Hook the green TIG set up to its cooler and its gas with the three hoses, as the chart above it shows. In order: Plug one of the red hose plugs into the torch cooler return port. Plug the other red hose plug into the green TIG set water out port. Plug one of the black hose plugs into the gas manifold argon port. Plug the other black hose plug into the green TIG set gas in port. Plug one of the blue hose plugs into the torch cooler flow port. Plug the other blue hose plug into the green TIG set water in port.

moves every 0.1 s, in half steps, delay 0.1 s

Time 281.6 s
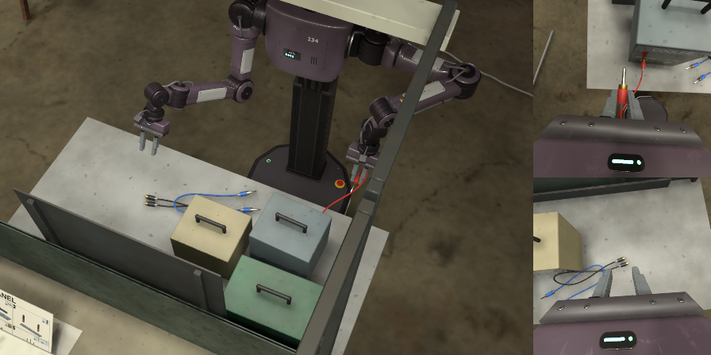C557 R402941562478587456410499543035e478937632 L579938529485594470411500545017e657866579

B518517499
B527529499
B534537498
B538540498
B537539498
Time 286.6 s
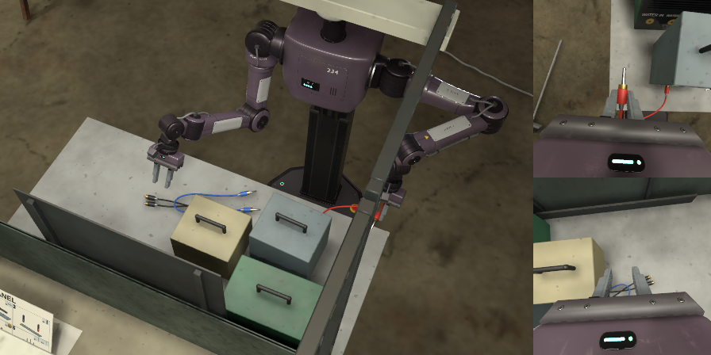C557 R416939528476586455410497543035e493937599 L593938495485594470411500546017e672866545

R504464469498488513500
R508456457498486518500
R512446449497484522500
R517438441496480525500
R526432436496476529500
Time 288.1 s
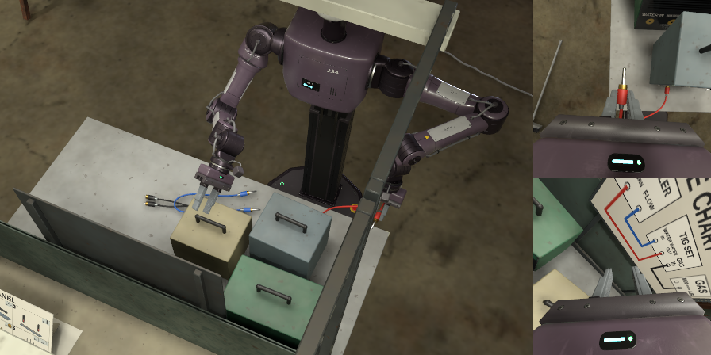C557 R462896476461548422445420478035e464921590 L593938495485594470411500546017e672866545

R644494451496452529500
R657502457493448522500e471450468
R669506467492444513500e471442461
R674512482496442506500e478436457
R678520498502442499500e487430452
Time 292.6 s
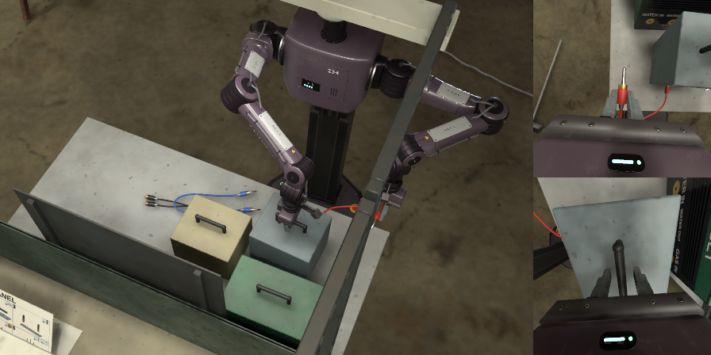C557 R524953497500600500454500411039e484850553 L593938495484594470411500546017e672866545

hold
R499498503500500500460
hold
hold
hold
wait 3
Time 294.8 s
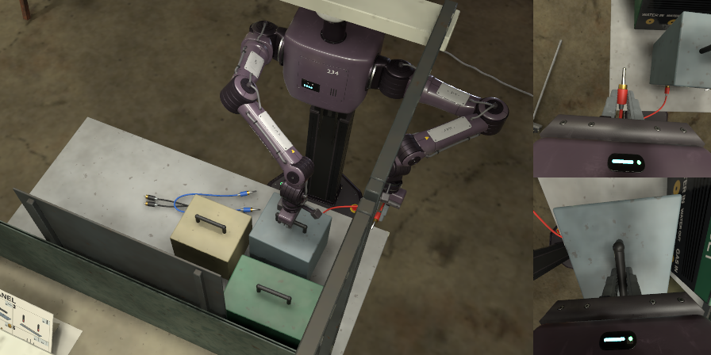C557 R524953497500600500454500411014e484850553 L593938495485594470411500546017e672866545

R499468503
R499466503
R499464503
R499460503
R499464503
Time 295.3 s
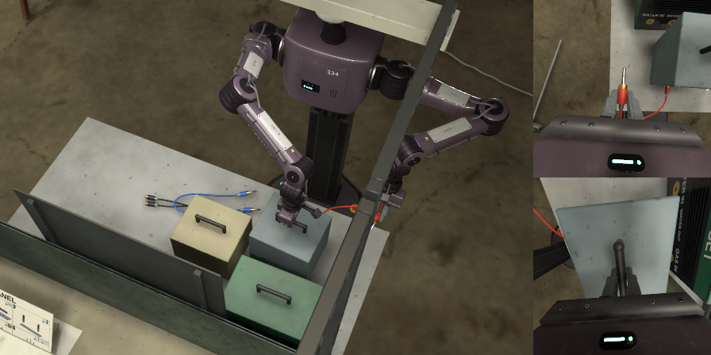C557 R524951497500600500454500411013e483849554 L593938494485594470411500546017e672866545

R500496506500500500500 L500496506
hold
hold
hold
hold
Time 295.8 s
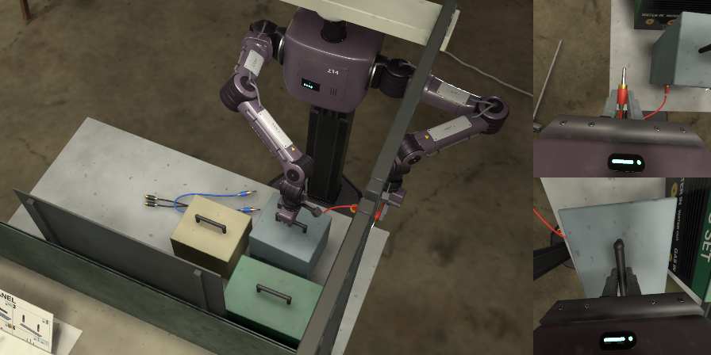C557 R524950497500600500454500411013e484849554 L593938495485594470411500546017e672866545

R501500508
R501500510
hold
R502500512
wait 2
R503500514
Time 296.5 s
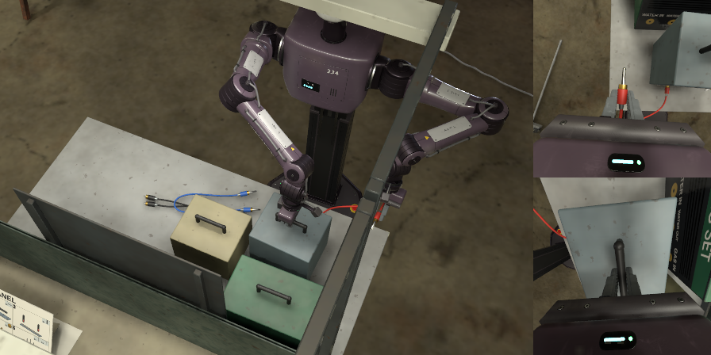C557 R524950497500600500454500411013e483849554 L593938495485594470411500546017e672866545

R503500516
R504500518
R505500520
hold
hold
R506500521
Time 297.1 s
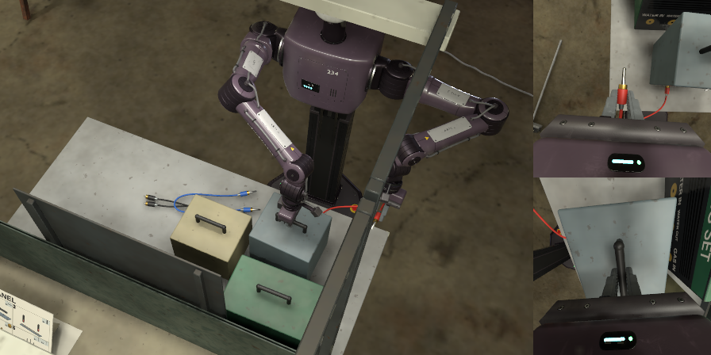C557 R524950497500600499454499411013e483849554 L593938494485594470411500546017e672866545

R508500523
R509500524
R509500526
hold
hold
R510500528
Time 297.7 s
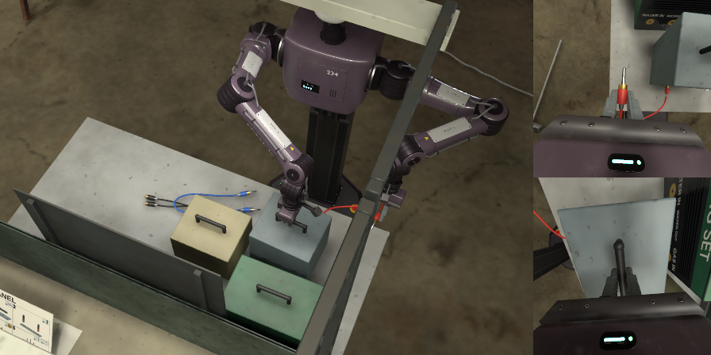C557 R524950497499600499454498411013e482848554 L593938494485594470411500546017e672866545

R511500530
R513500531
R514500533
hold
hold
R515500537
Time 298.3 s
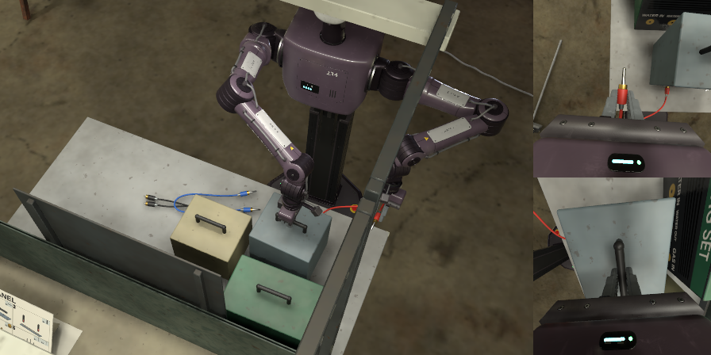C557 R524950497499600498454498411013e482848554 L593938494485594470411500546017e672866546

R516500539
R517500541
hold
hold
hold
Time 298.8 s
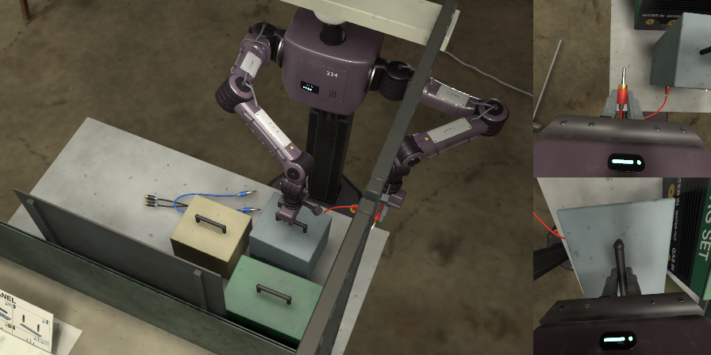C557 R524950498499600497454497411013e482848554 L593938494485594470411500546017e672866546

R516502539
hold
L501496508
R517502541
R517502543
R518502545
R520502544
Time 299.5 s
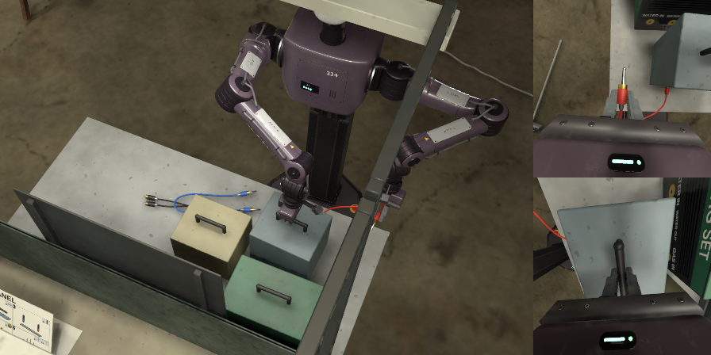C557 R525950498499600497454497411013e481848555 L593938494485594470411500546017e672866546

hold
hold
hold
R515506535
R513504531
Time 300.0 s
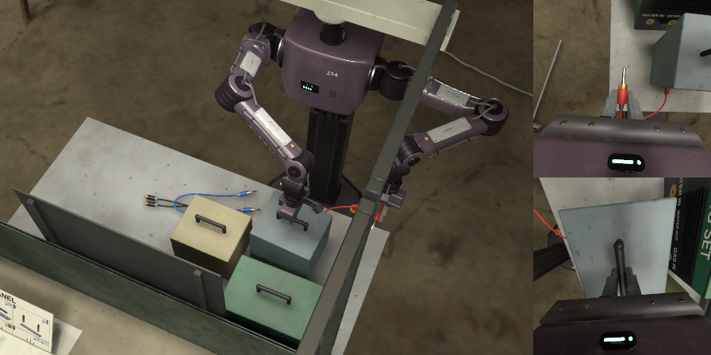C557 R525950499499600497454497411013e481848555 L593938494485594470411500546017e672866546

R513504529
R510504528
R512502528
R511502526
R511500526
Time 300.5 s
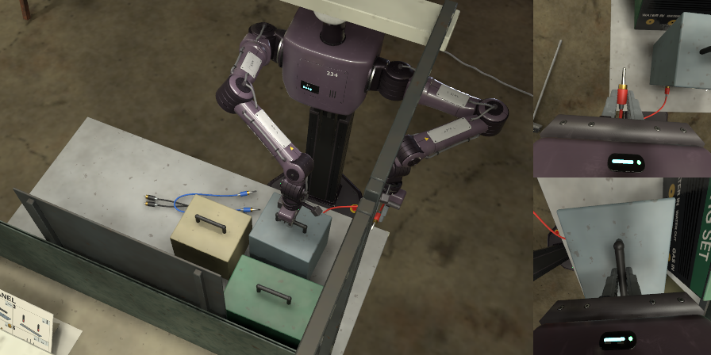C557 R524950497499600498454498411013e482848554 L593938494485594470411500546017e672866546

R508500523
R507500519
R505500515
R504500511
R503500509
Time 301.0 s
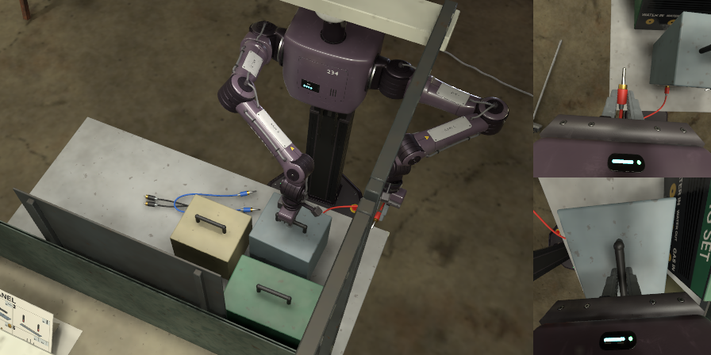C557 R524950497500600499454499411013e483849554 L593938495485594470411500546017e672866545

hold
hold
R499498503500500500500
hold
hold
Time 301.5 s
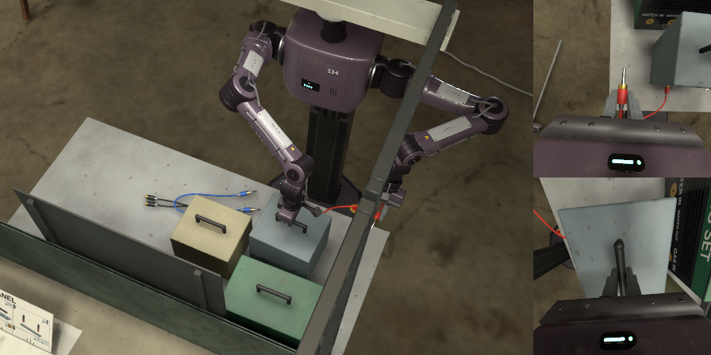C557 R524950497500600499454499411013e483850554 L593938495484594470411500546017e672866545

hold
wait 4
R499498503500500500514
R499498503500500500510
hold
hold
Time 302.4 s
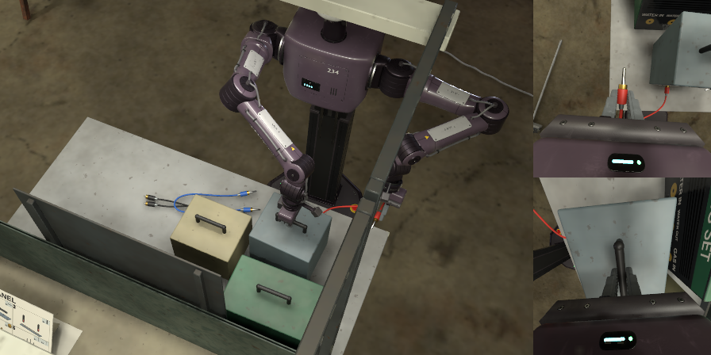C557 R524950497500600499454499411013e483850554 L593938495485594470411500546017e672866545

hold
hold
R498502505
R498508507
R499512509502500499500
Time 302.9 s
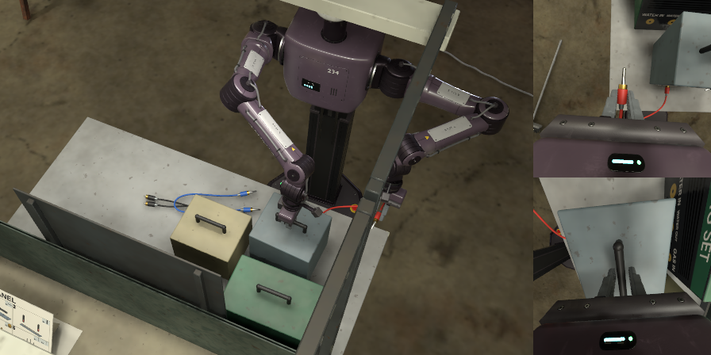C557 R524951497500600500454499411023e484850553 L593938495484594470411500546017e672866545

R498514507
R498512505
R497506503
hold
hold
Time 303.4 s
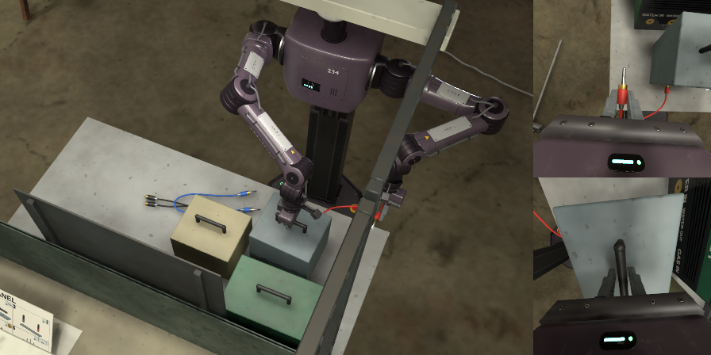C557 R524954498500600501454500411023e484852553 L593938495484594470411500546017e672866545

R499498504
hold
hold
R500498506
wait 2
R499498503500500500476
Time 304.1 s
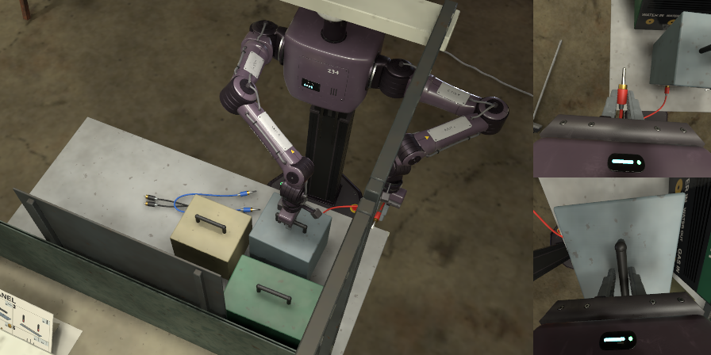C557 R524954498500600500454500411023e483852553 L593938495484594470411500546017e672866545

hold
R499500504
hold
hold
hold
hold
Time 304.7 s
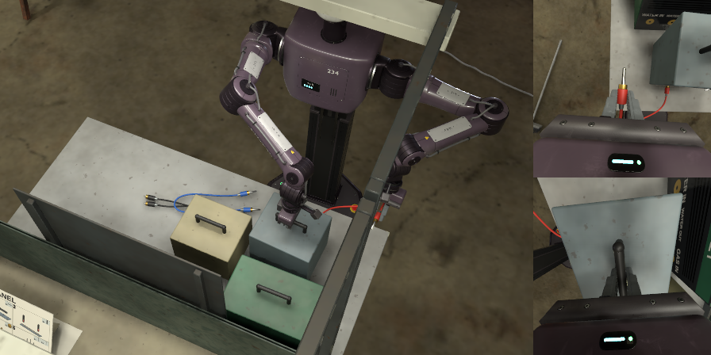C557 R524954497500600500454500411013e484852553 L593938495485594470411500546017e672866545

hold
R501496508
R501492508
R500490506
R500488506
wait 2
R498486507
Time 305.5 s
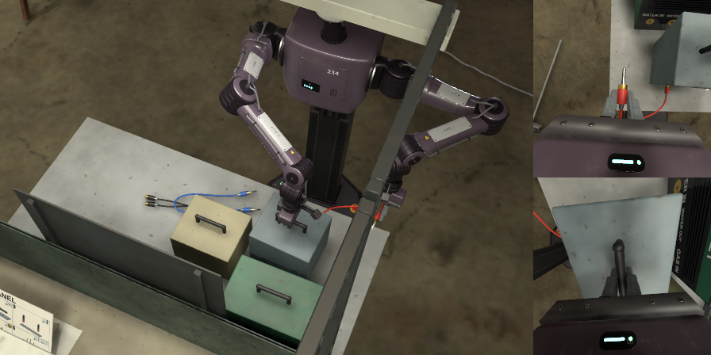C557 R524954497500600500454500411013e483851553 L593938495485594470411500546017e672866545

R495486510
R491486512
R489486512
hold
hold
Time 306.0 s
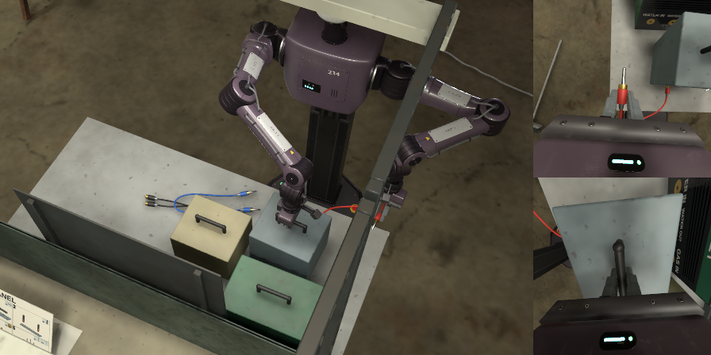C557 R524954497500600501454500411013e482851553 L594938494484594470411500546017e672866545

R492488513
R493488517
R495488521
R496488525
R496488525500500500500
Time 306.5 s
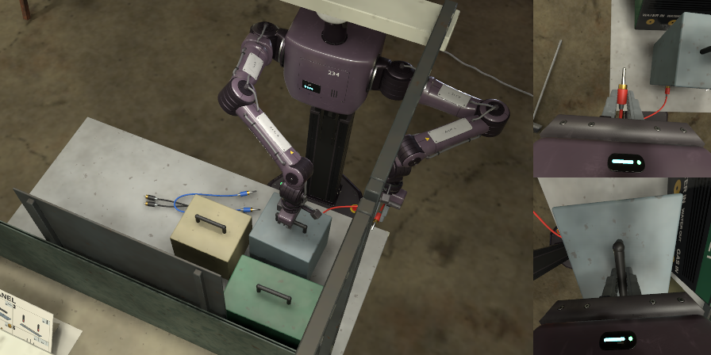C557 R524954497500600500454500411013e482851554 L593938494484594470411500546017e672866545

hold
hold
hold
R495484527
R493482528
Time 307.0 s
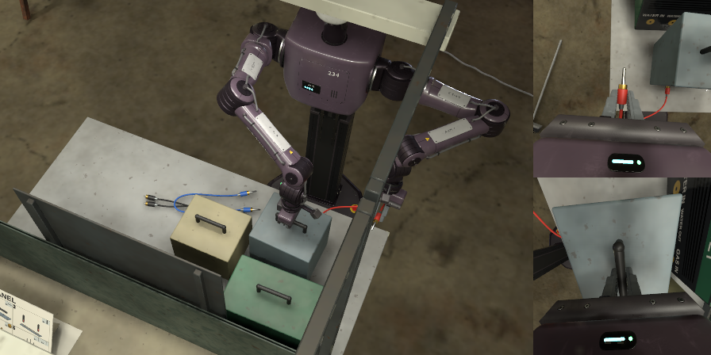C557 R524954497500600499454500411013e481851554 L593938494484594470411500546017e672866545

R492482531
R492480531
R492480532
R494480532
hold
